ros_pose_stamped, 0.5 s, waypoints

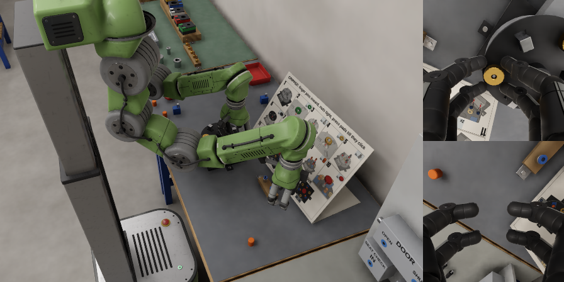R 425 -399 123, 0 0 -100, 76 65 0, 29, tips 18 -23 130, 18 23 131, -18 23 131, -18 -23 130. L 391 -104 104, 0 0 -100, -55 84 0, 16, tips 18 16 147, 18 -16 147, -18 -16 147, -18 16 147. Base. Camera 8 -968 1012, 24 68 -70, 94 -34 -1
right_pose: {position: {x: 0.4248, y: -0.3989, z: 0.1231}, orientation: {x: -0.418, y: -0.908, z: 0.000, w: 0.001}}
right_gripper: {position: 0.0292}
right_thumb: {thumb_x: 0.0185, thumb_y: -0.0226, thumb_z: 0.1304}
right_index: {index_x: 0.0184, index_y: 0.0226, index_z: 0.1309}
right_middle: {middle_x: -0.0184, middle_y: 0.0227, middle_z: 0.1308}
right_ring: {ring_x: -0.0184, ring_y: -0.0225, ring_z: 0.1304}
left_pose: {position: {x: 0.3910, y: -0.1037, z: 0.1037}, orientation: {x: 0.286, y: -0.958, z: 0.001, w: 0.001}}
left_gripper: {position: 0.0156}
left_thumb: {thumb_x: 0.0184, thumb_y: 0.0158, thumb_z: 0.1469}
left_index: {index_x: 0.0184, index_y: -0.0158, index_z: 0.1466}
left_middle: {middle_x: -0.0184, middle_y: -0.0159, middle_z: 0.1467}
left_ring: {ring_x: -0.0184, ring_y: 0.0162, ring_z: 0.1467}
base: {forward: 0.0000, left: 0.0000, turn_left: 0.000}

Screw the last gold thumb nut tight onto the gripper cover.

right_pose: {position: {x: 0.4248, y: -0.3988, z: 0.1232}, orientation: {x: -0.418, y: -0.908, z: 0.000, w: 0.002}}
right_gripper: {position: 0.0290}
right_thumb: {thumb_x: 0.0185, thumb_y: -0.0230, thumb_z: 0.1307}
right_index: {index_x: 0.0184, index_y: 0.0230, index_z: 0.1313}
right_middle: {middle_x: -0.0184, middle_y: 0.0229, middle_z: 0.1300}
right_ring: {ring_x: -0.0184, ring_y: -0.0222, ring_z: 0.1307}
left_pose: {position: {x: 0.3895, y: -0.1034, z: 0.1028}, orientation: {x: 0.601, y: -0.799, z: 0.000, w: 0.001}}
left_gripper: {position: 0.0000}
left_thumb: {thumb_x: 0.0184, thumb_y: 0.0037, thumb_z: 0.1469}
left_index: {index_x: 0.0184, index_y: -0.0062, index_z: 0.1467}
left_middle: {middle_x: -0.0184, middle_y: -0.0062, middle_z: 0.1468}
left_ring: {ring_x: -0.0184, ring_y: 0.0066, ring_z: 0.1467}
base: {forward: -0.0001, left: 0.0001, turn_left: 0.000}
